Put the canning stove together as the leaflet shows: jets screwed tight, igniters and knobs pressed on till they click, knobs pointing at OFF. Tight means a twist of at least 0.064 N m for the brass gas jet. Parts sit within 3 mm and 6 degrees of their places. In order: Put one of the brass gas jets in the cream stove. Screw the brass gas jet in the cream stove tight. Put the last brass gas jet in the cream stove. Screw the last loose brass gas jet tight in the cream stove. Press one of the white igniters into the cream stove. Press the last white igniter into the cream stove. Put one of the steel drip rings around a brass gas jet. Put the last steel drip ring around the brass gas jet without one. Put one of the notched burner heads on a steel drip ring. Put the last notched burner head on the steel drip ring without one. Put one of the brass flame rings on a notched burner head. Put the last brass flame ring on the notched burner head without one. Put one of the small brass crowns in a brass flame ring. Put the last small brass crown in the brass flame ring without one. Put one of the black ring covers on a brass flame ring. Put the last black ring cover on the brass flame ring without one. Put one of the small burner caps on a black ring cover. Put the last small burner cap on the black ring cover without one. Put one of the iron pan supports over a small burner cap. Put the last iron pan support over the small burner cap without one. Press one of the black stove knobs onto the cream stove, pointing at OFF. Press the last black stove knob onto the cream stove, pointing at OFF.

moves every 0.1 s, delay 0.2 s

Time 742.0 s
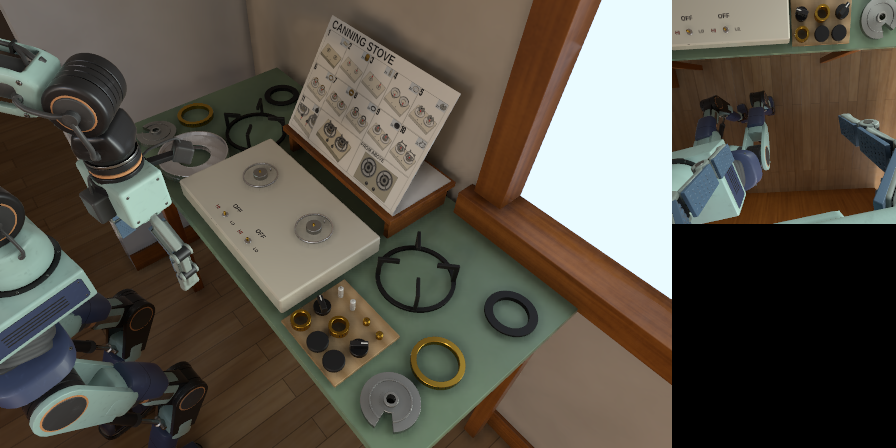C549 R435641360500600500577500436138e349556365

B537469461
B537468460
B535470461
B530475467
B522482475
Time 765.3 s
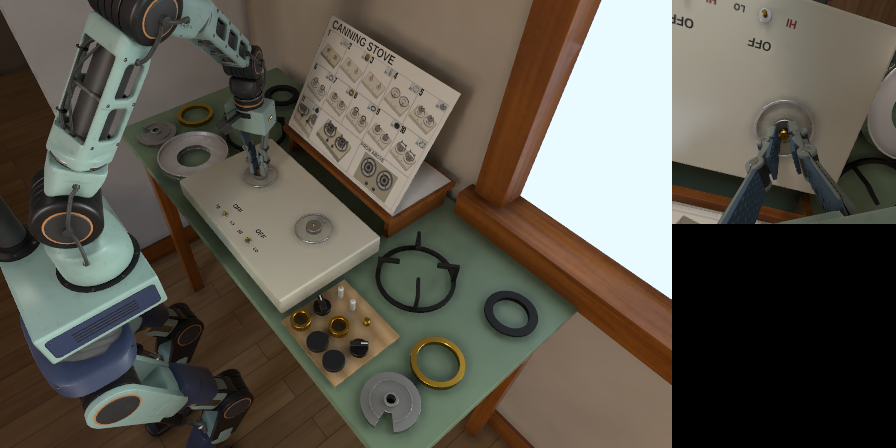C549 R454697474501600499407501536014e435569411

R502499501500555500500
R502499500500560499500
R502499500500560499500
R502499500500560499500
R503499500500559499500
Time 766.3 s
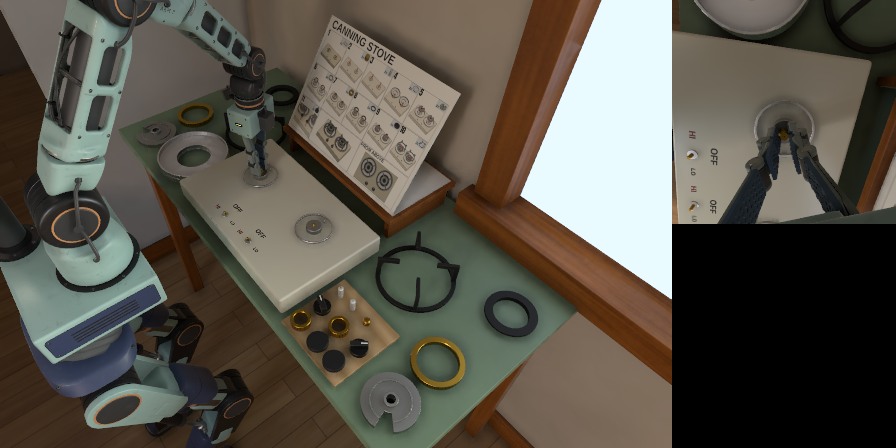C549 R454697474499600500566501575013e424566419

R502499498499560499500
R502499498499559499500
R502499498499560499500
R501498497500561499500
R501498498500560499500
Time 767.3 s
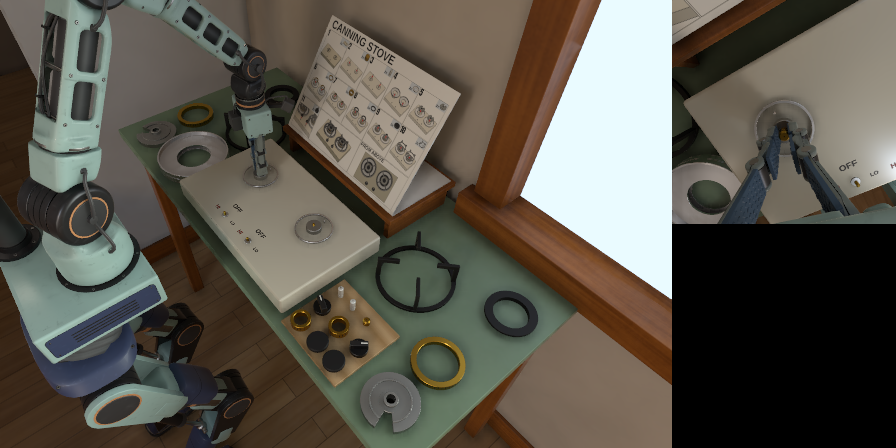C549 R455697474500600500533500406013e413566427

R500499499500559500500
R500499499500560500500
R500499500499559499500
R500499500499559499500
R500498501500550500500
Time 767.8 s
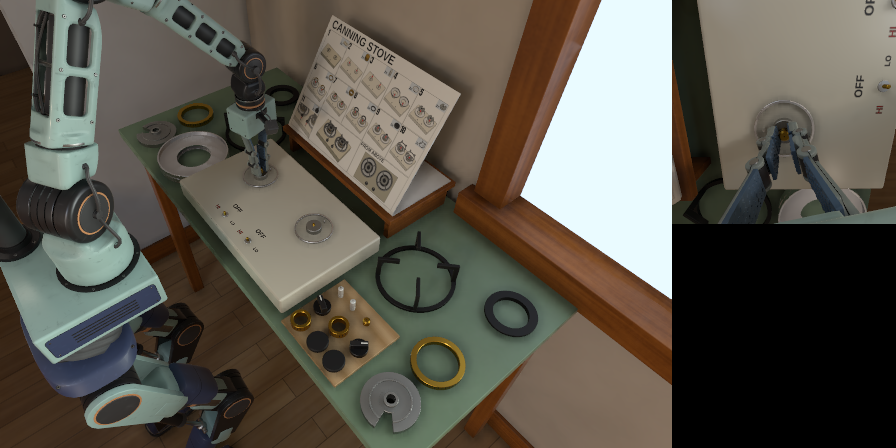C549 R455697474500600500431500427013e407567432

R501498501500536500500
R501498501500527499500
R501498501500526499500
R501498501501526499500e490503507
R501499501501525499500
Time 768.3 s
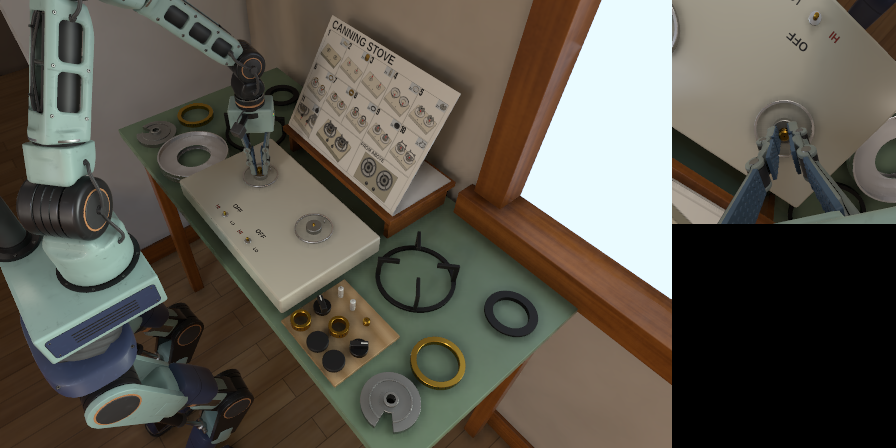C549 R454698474500600499400500501013e401568436

R502499501500525499500
R502499501500525500500
R502499501500518499500
R502499500500508499500
hold
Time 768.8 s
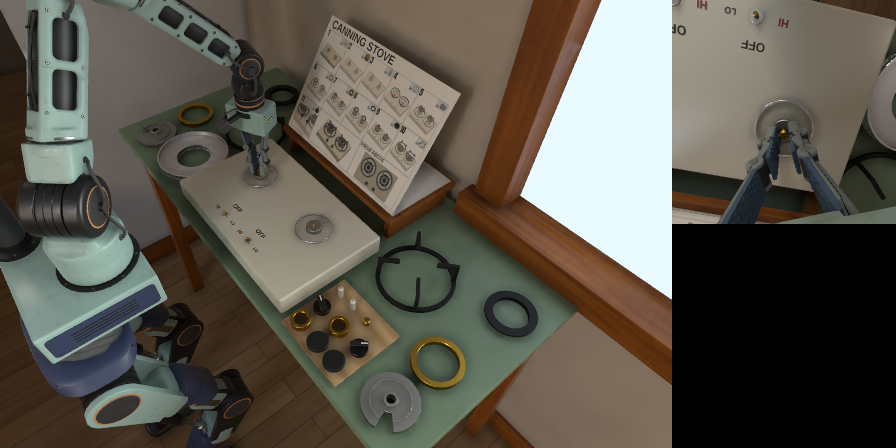C549 R454698474500600500412500547014e398570440

hold
R500500500500500500500
hold
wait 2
R500500500500500500514
R500500500500500500508
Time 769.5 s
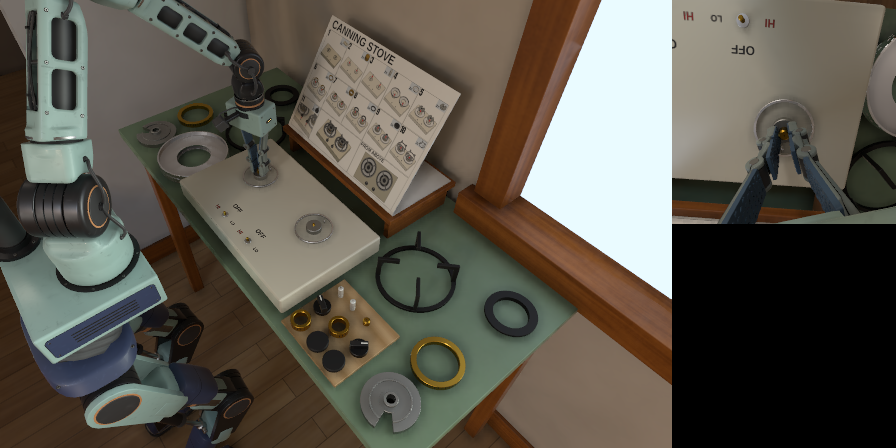C549 R454698474500600500415500553013e397570441

R500500500
hold
hold
hold
R501491499
R502482497500499499500
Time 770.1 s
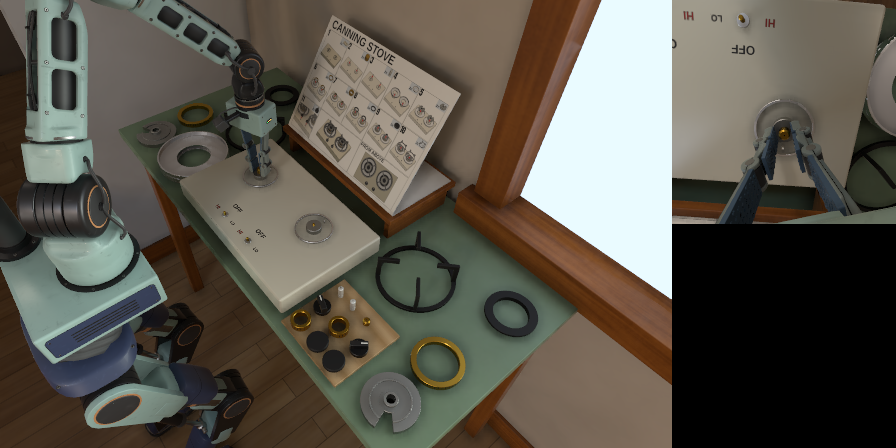C549 R454698474500600500415500553022e397570441

R506481491500494499505
R511486482500487500500
R519492471500477501500
R525496461500468501497
R530500455500461500500
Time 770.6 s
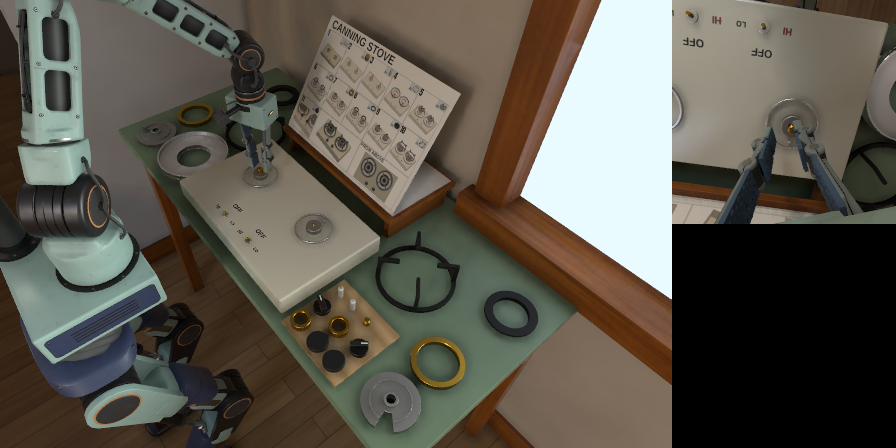C549 R458690468501600500409501541027e399565432

R533503455500456500500
R532504455499453500500
R529504456499453500500
R525504459500454500500
R525504461500454499500
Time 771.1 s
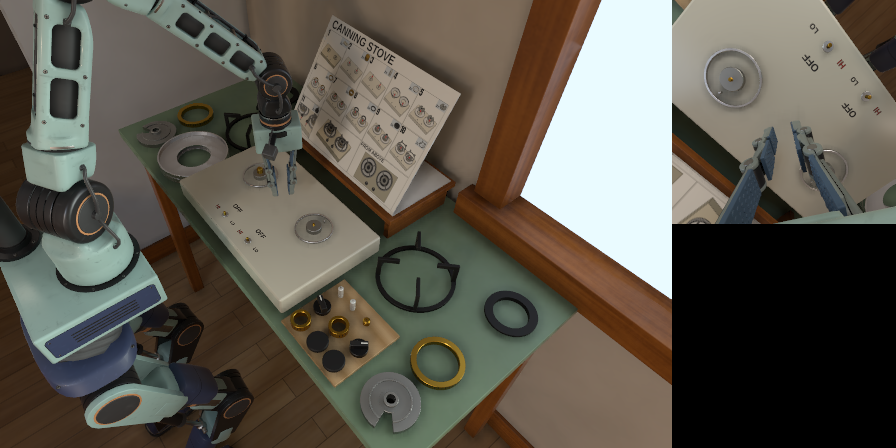C549 R474691444500600500407500464024e413563422

R525504461500454499500
R525504462500453500500
R525504462499453500500
R525504462499454500500
R525503461500454500500
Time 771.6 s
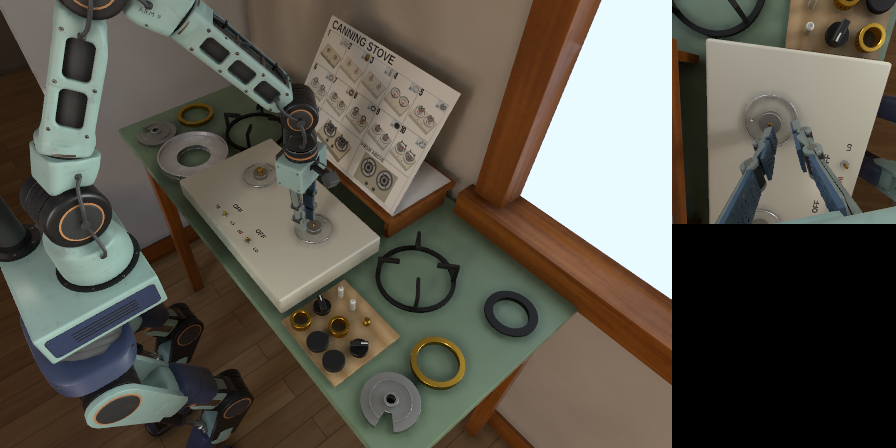C549 R487693423500600501467500406024e425564412

R525503459500454500500
R527504458500454499500
R529505458500454499500
R529507456500455500500
R530509455500457500500
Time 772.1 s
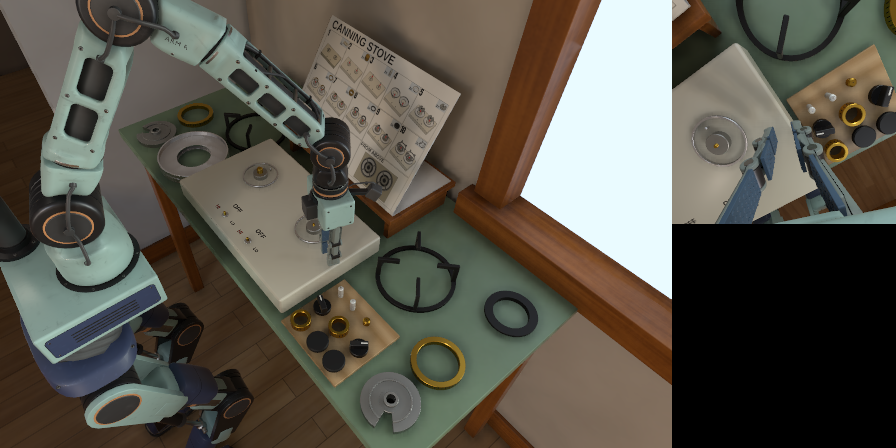C549 R501695401500600500550500414024e437568400

R528511460500464499500
R524512466500472499500
R516514477499481499500
R510514487499489499500
R504508494
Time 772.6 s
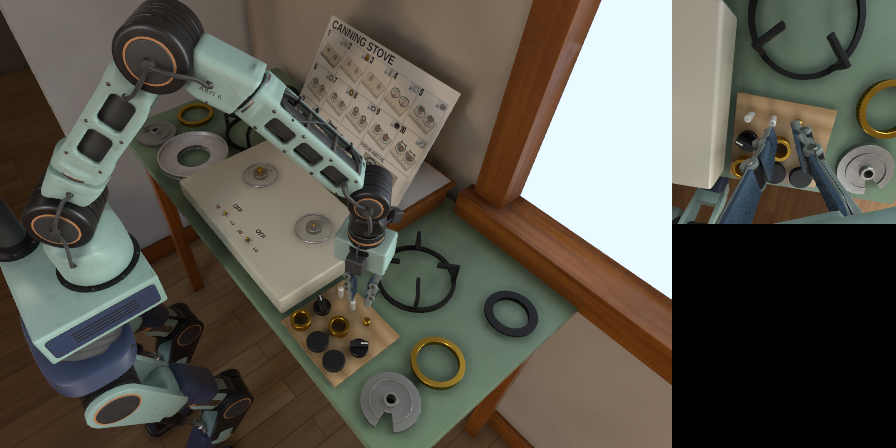C549 R515700381499600501592501460024e448574389

R501502498500499499500
hold
R500500501
hold
hold
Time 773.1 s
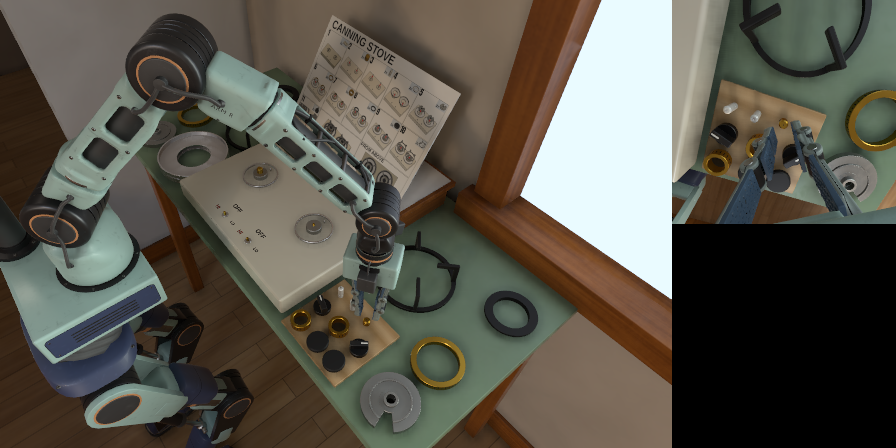C549 R517704377500600500595500470024e451577386

R500509500
R499518500
R499520500
R500516500
R500511501
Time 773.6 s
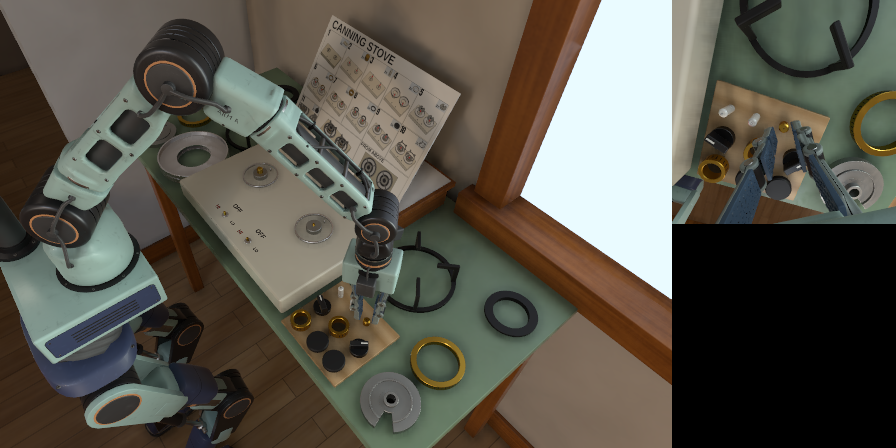C549 R517709377500600500595500470023e452579386

R500507501500500500476
R500504500
hold
hold
hold
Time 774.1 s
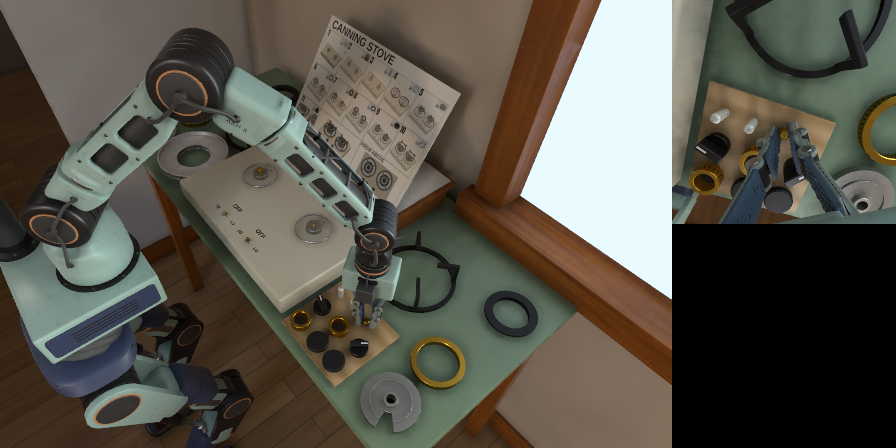C549 R517713377500600500595500470014e455582386

hold
hold
hold
R500487501
R499474503500498500500
R496468508500490500500
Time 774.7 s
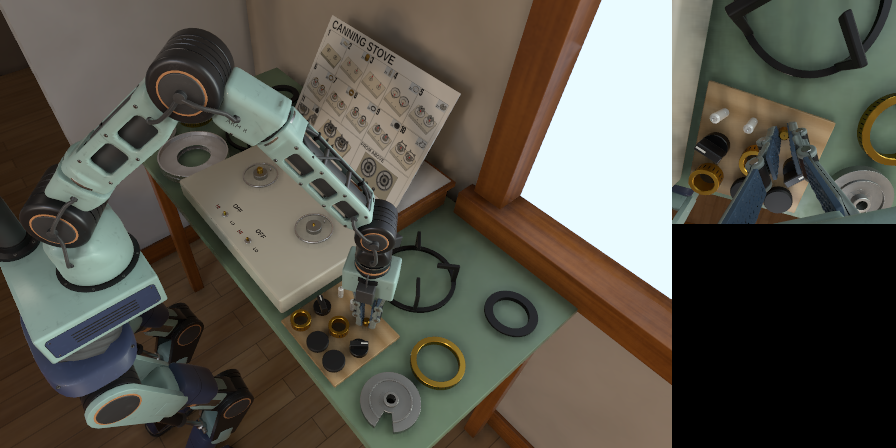C549 R517712377500600500595500470013e454581386

R492469514500481501500
R486472524500472501500
R481475535500465500500
R478482541500459500500e478484510
R477488545500455501500
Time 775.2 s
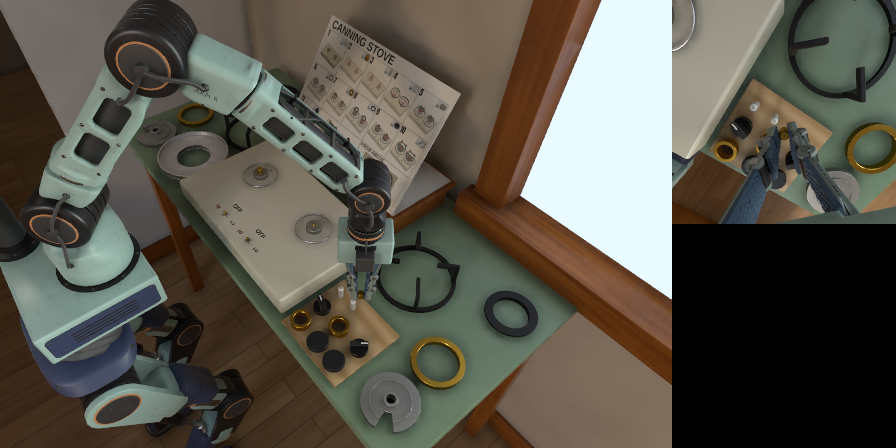C549 R511696388500600500599500511013e442570387

R475492546500452501500
R474493545500452501500
R473495547500453501500
R474498548500455501500
R476502544501462501500
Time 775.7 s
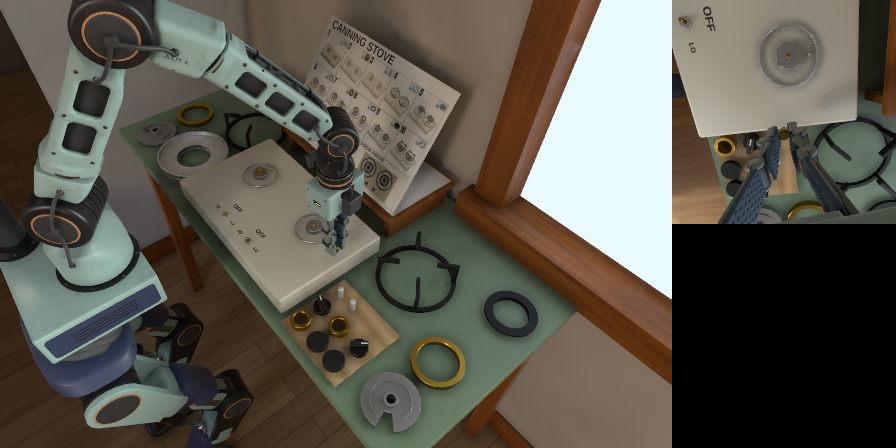C549 R499691410500600499562501578013e435565391

R480505537501472500500
R486509525501482500500
R492511515501490500500
R497508506
R499503502
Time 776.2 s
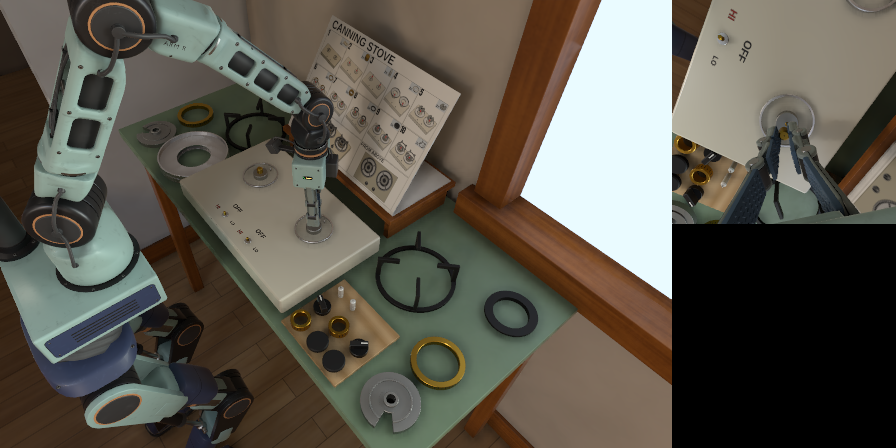C549 R489694430500600499511501599013e433565396

hold
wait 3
R500502500
R500504500
R500505500
R500505500
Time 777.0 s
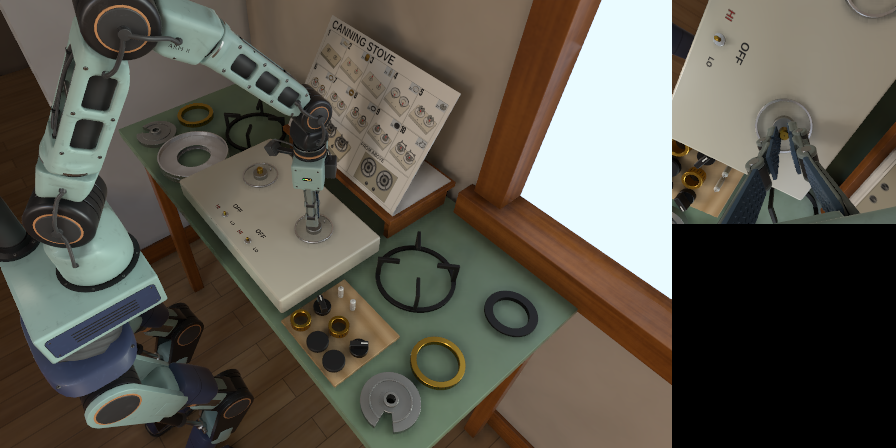C549 R489695430500600500510500599013e434565396

hold
hold
R500501501500524500500
R500501501500548500500
R500501500500556500500
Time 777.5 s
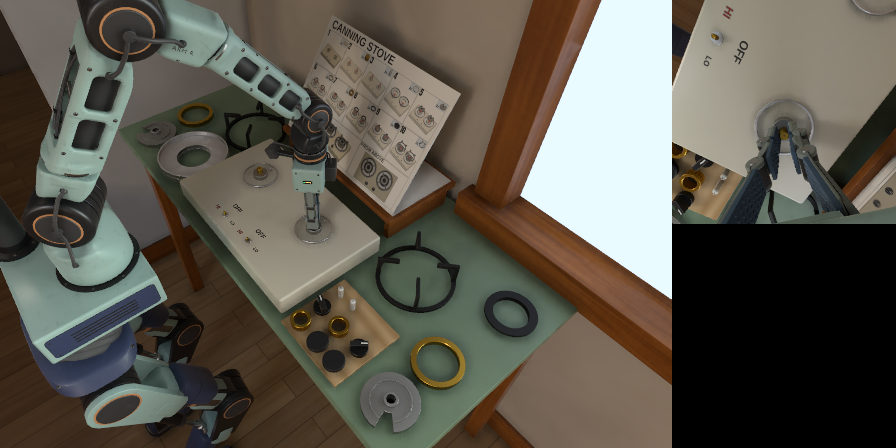C549 R489697430500600500510500599013e435566396

R500501500500557500500
R500501500500559500500
R500501500500559500500
R501501500500559500500
R501501500500558500500
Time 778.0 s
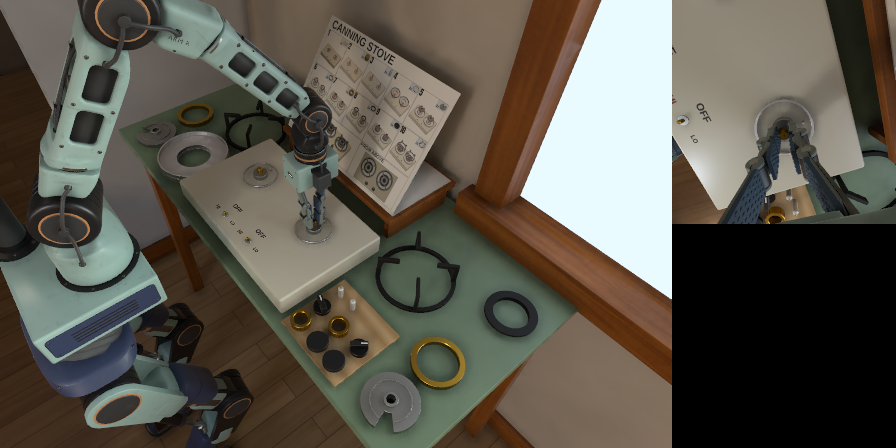C549 R489697430500600500593500536013e432565404

R501501500500558500500
R501501500500558500500
R501501499500558500500
R501501499500557500500
R501501499500557500500
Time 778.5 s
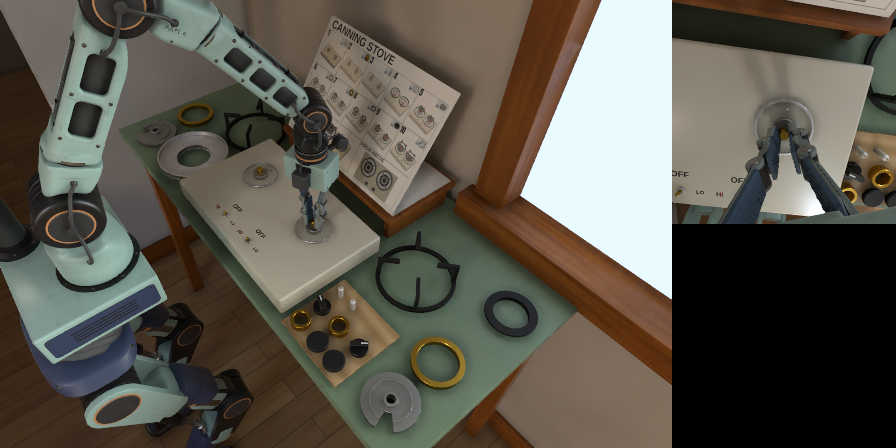C549 R489697430500600500582500442013e430566409

R500501499500558500500
R500501499499558500500
R500501499499557500500
R500501499500558500500e493504518
R500501499500558500500
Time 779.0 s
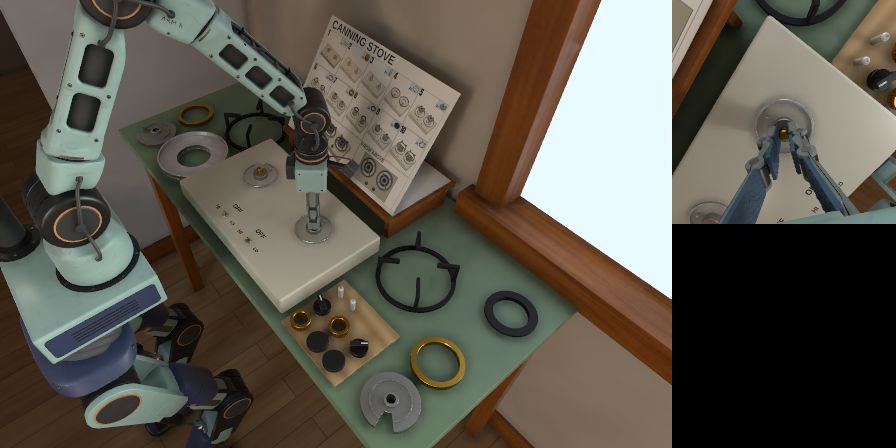C549 R489697430500600500477500403013e427567417

R500501499499557500500
R500501499499557500500
R500501499499558500500
R500501499499558500500
R500501499499557500500
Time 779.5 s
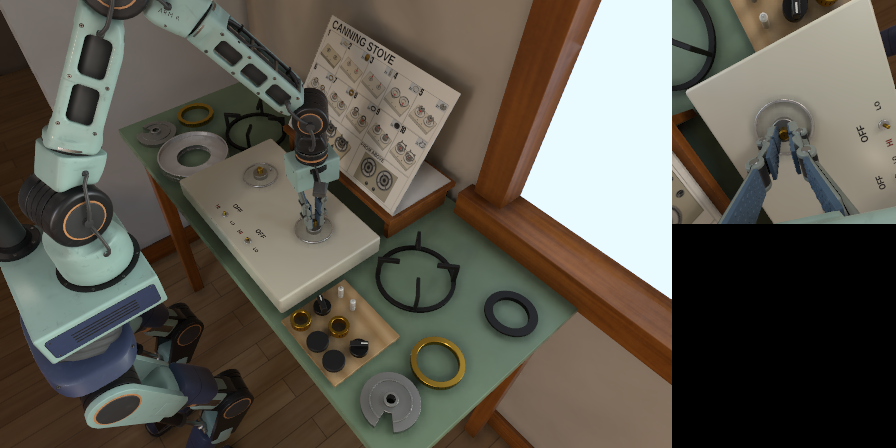C549 R489697430500600500407500464013e424569425

R500501500499558500500
R500501500499558500500
R500501500500558500500
R500501500500557500500
R500501500499554500500
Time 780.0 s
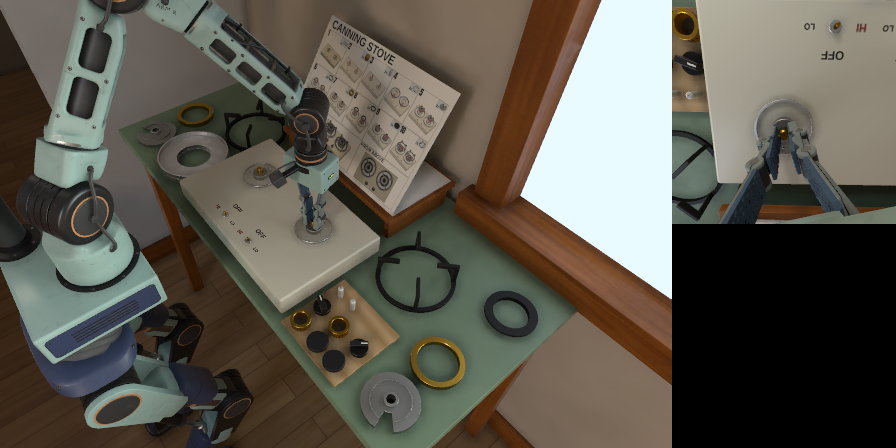C549 R489697430500600500433500574013e419574437

R500501500499534500500
hold
R500501499500502500500
hold
R500501499499500500515
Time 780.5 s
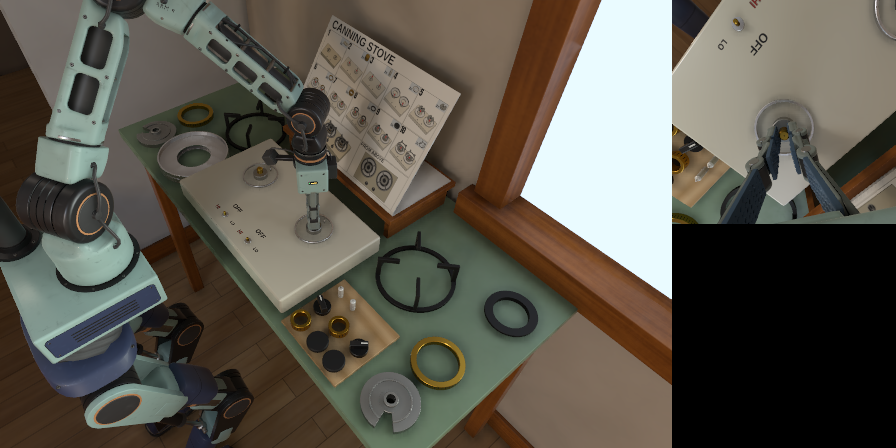C549 R489697430500600500489500599013e418577442

R500501499499499500508
hold
hold
R500500500501496500500
R501499500500476500500
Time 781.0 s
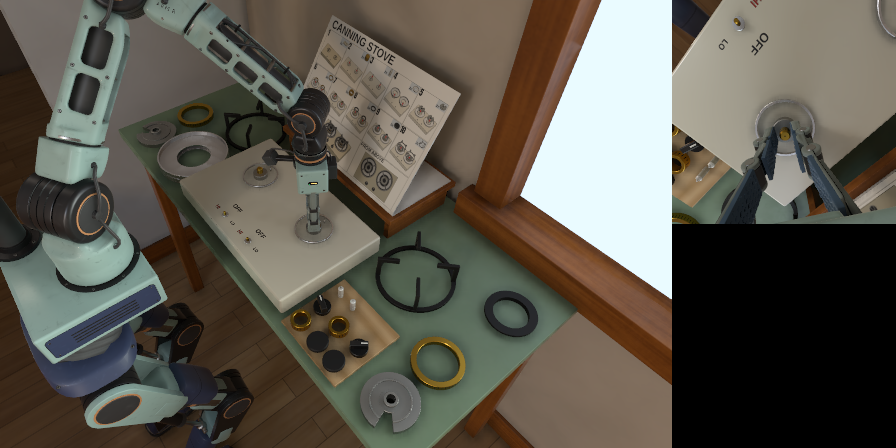C549 R489697430500600499489501599021e417577443

R501499500500455500500
R500499501500445500500
R500499500500443500500
R500499500500442501500
R500499500500442500500
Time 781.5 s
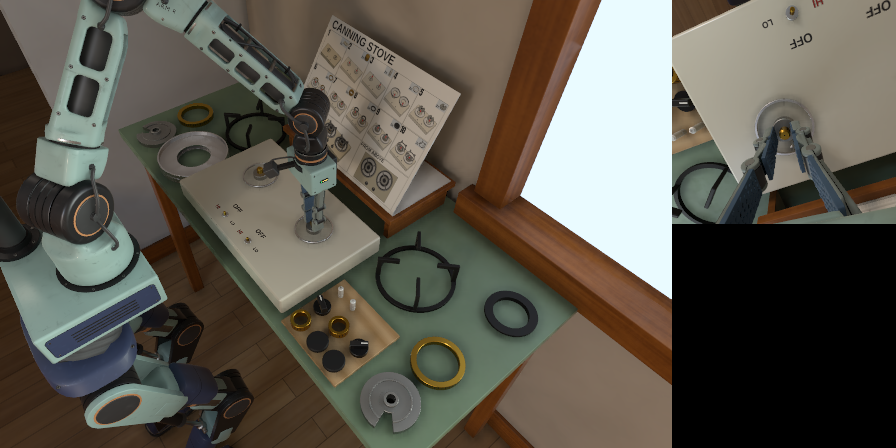C549 R489697430500600500430500571021e420572434

R500500500500443500500
R500500500500444500500
R500500500500444501500
R500500500500442501500
R500500500501443500500
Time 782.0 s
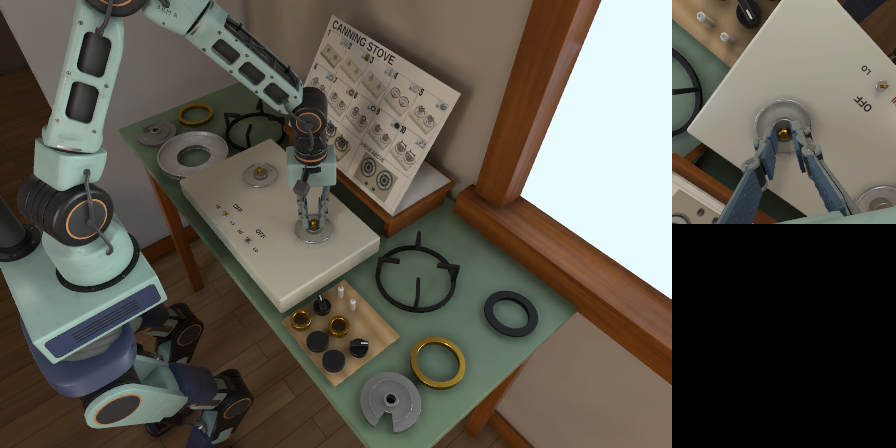C549 R489697430500600499404500472021e424568424

R500500500501443500500
R500500500500442500500
R500500500500442500500
R500500500500443500500
R500500500500443500500
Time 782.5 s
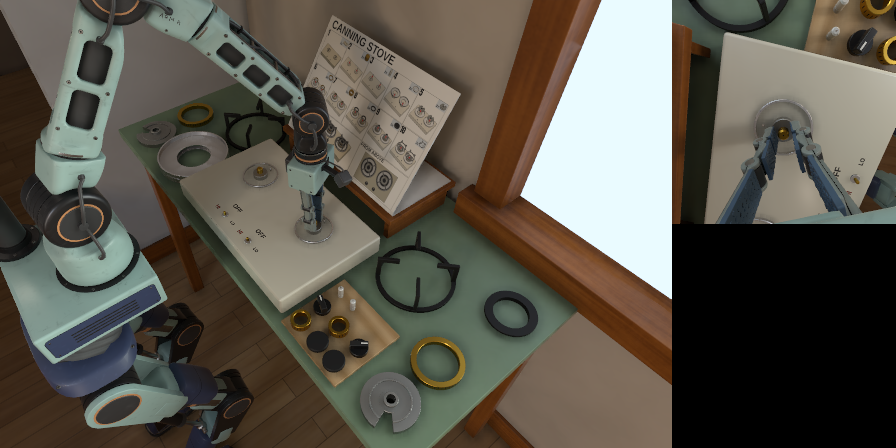C549 R489697430500600500470500405021e426566417

R500500500500443500500
R500500500500443500500
R500500500500443500500
R500500500500443501500
R500500500500444501500e505500492
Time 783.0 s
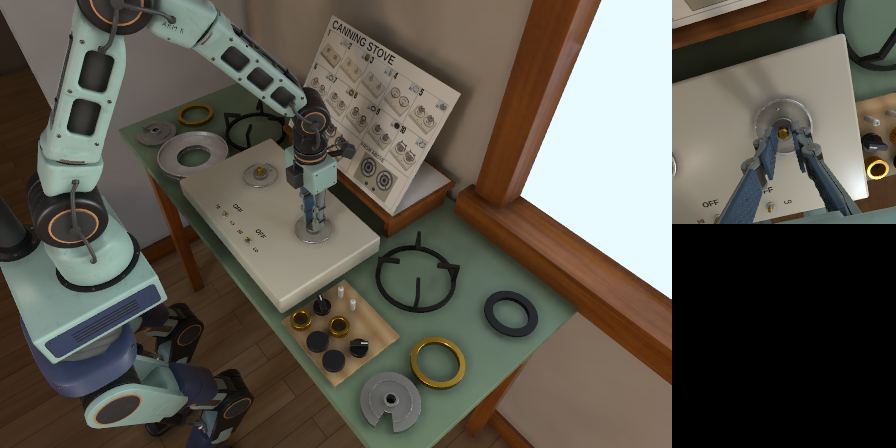C549 R489697430500600500577500436021e430565408

R500500500500443500500
R500500500500443500500
R500500500500443500500
R500500501500443500500
R500500501500443500500
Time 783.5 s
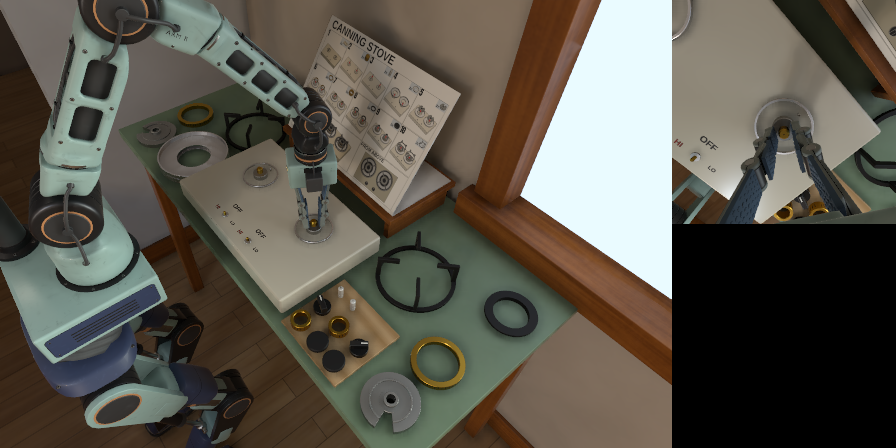C549 R489697430500600500593500537021e432565403

R500500500500443500500
R500500500500442500500
R500500500500443500500
R500500499500447500478
R500500499500467501500
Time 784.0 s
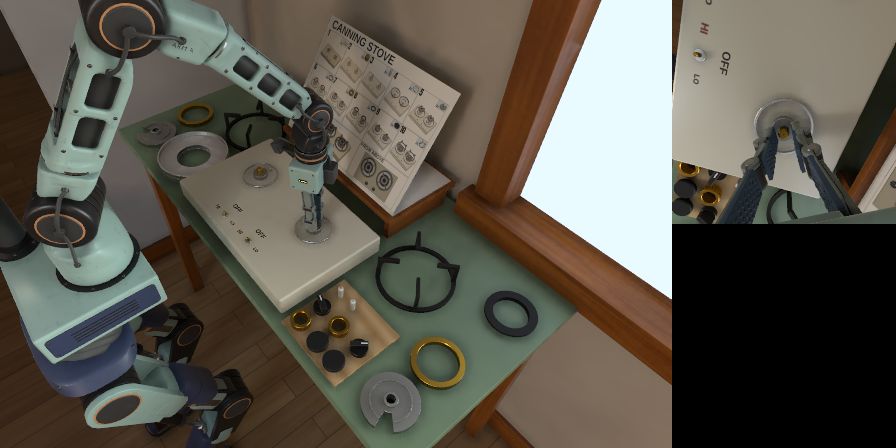C549 R489697430500600499511501599021e435566396

hold
R500500499500499500500
hold
hold
R500500500500504500500
